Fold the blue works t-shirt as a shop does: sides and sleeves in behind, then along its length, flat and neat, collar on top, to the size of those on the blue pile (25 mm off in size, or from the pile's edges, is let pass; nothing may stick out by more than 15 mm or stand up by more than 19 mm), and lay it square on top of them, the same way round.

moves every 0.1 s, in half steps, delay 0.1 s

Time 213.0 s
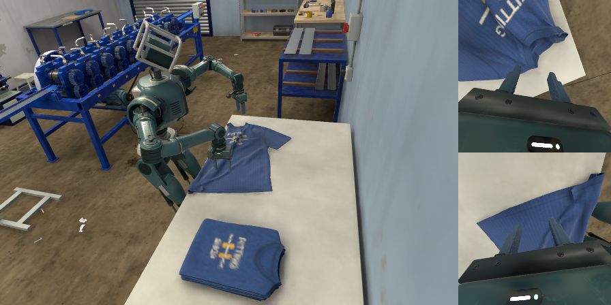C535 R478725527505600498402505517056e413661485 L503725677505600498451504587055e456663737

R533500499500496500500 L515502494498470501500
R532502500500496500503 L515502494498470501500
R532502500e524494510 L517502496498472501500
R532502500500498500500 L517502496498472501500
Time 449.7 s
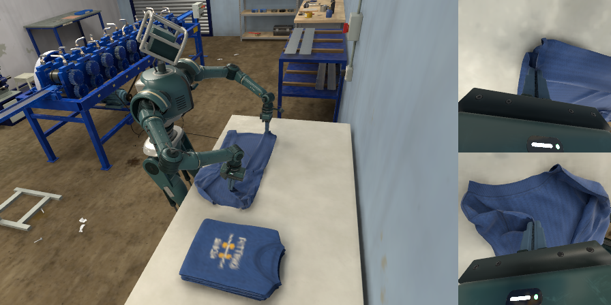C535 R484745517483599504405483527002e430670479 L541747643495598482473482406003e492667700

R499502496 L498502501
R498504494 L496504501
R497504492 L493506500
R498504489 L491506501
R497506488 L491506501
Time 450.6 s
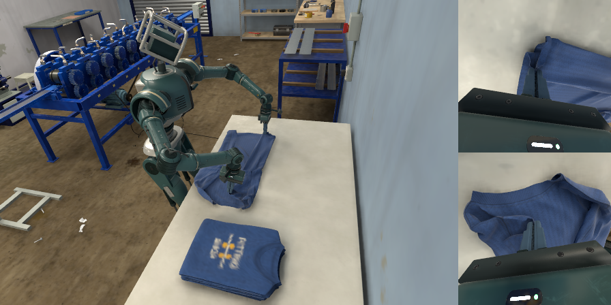C535 R483747513483599504405483527002e428670478 L538749643495598483473482406003e491668701

R497504488 L493504500
R496504491 L493504500
R497502492 L494504502
hold
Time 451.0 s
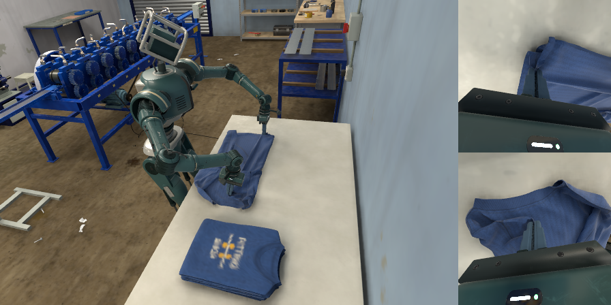C535 R482748511483599504405483527002e427670478 L536750643495598482473482406003e490668702

hold
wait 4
R496500501500500500520
R492502503
R494502502
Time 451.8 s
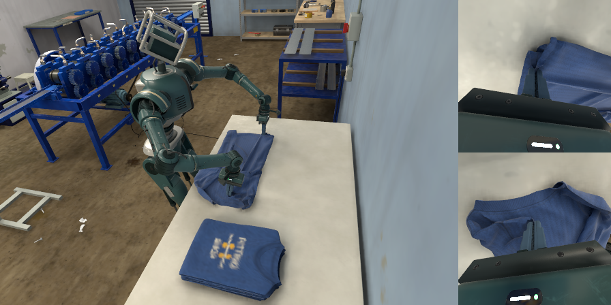C535 R482748510483599504405483527004e426670478 L536750644495598482473482406003e490668702

R497496502
R497478502
R495460503501500497500 L499500498
R495456503499500496500
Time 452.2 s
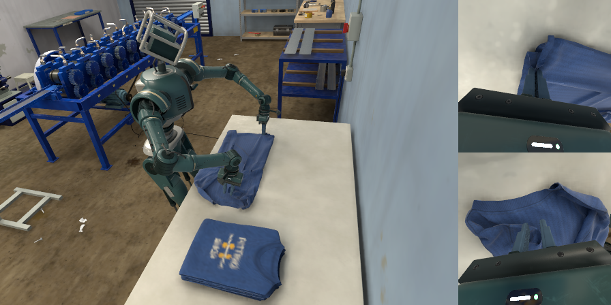C535 R481747511483599504405483527022e425670477 L536750644495598483473482406003e490668702

R497462507499500496500
R503474512499500496500
R512486518499500496497
R523494530499500496500
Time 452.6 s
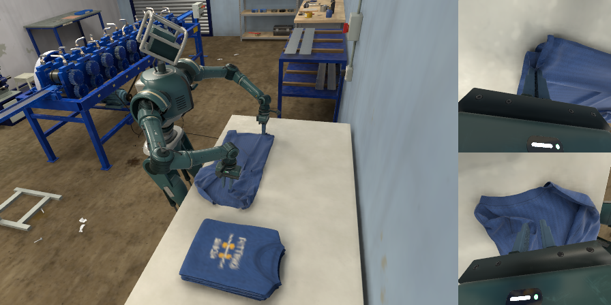C535 R480738512487599503405487527022e423666475 L536750643495598483473482406003e490668702

R533496541501500494497
R545496552503500493500
R553496561504500495497e554506526
R559496569504500495500
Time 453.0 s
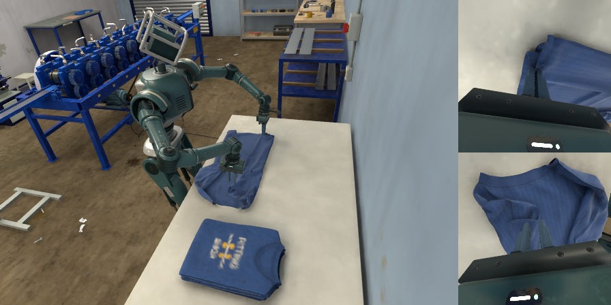C535 R487737521491600504404491527018e430668479 L536750643495598483473482406003e490668702

R561496572504500495500
R561498572505500494500
R560500570505502494496
R557500565504502492500
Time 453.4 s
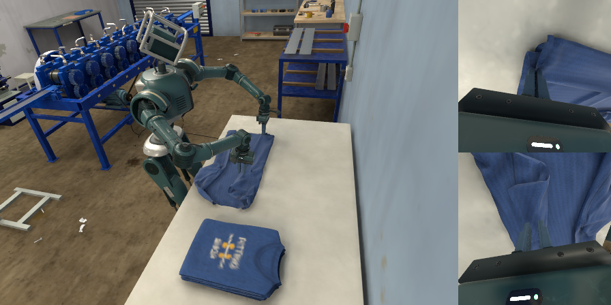C535 R501736537495600508404493526015e444670488 L536750643495598483473482406003e490668702

R556502564504500492500
R556506564507500493500
R556510564507500493500
R552514559505500494500
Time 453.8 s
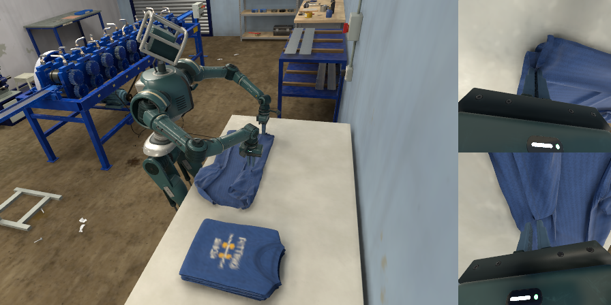C535 R513737551500599512404496527011e455673499 L536750643495598483473482406003e490668702

R546516553505500494503
R536518543505500494500
R527520532502500496496
R517528522501500497500
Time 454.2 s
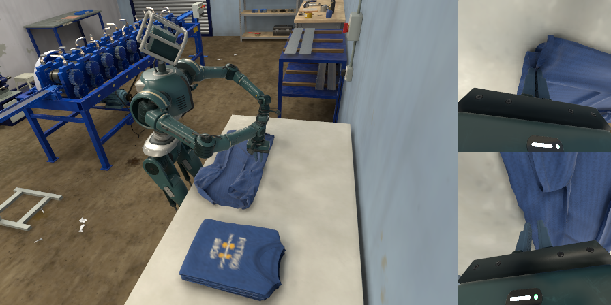C535 R523741563503599516404499527014e462676510 L536750643495598483473482406003e490668702

R507536514
R503544508
R501546502
R500530493
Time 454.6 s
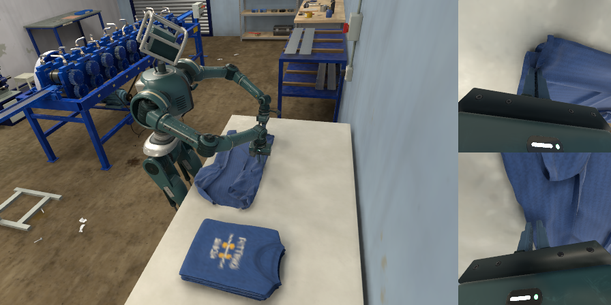C535 R525748567504599516404500527009e463679515 L536750643495598483473482406003e490668702

R495510482
R492500474
R492500474
R493500471
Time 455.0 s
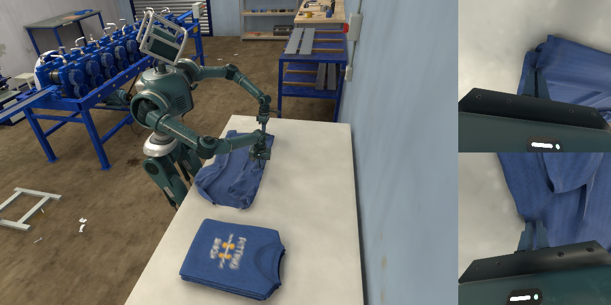C535 R525752563505599516404500527009e461681513 L536750643495598483473482406003e490668702

R491498470
R490498468
R489500466
R490500463
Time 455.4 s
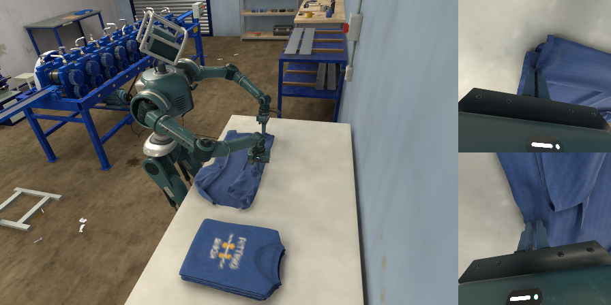C535 R523752557505599516404500527009e459680508 L536750643495598483473482406003e490668702

R489500462
R487500460
R489500459
R488500457
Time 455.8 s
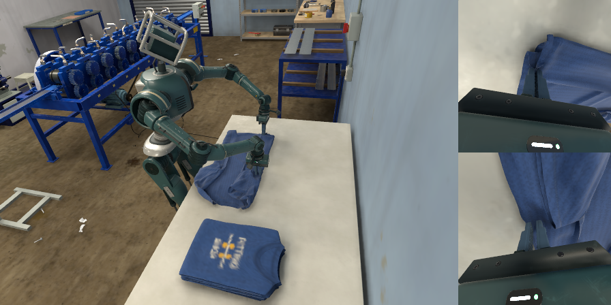C535 R520752549505599516404500526009e455680502 L536750643495598483473482406003e490668702

R488500457
R488500457
R487500456
R486500454
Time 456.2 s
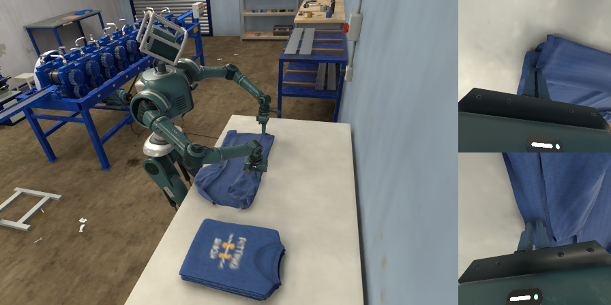C535 R518752539505599516404500526009e450679497 L536750643495598483473482406003e490668702

R487500453
R487500453
R486500451
R485500452
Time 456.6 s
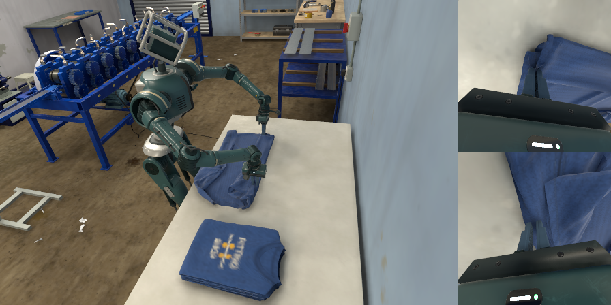C535 R515752529505599516404500527009e445678492 L536750643495598483473482406003e490668702

R485500452
R486500451
R488500450
R489500452
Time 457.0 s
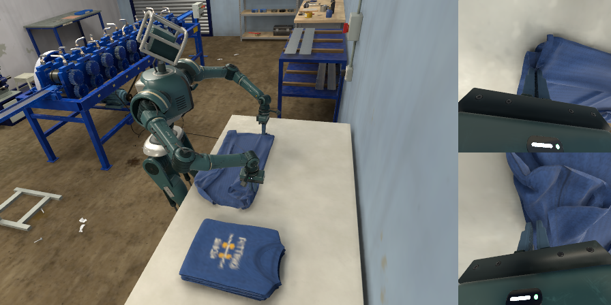C535 R512752518505599516404500527009e440676487 L536750643495598483473482406003e490668702

R487500453
R486500451
R487500453
R489502452
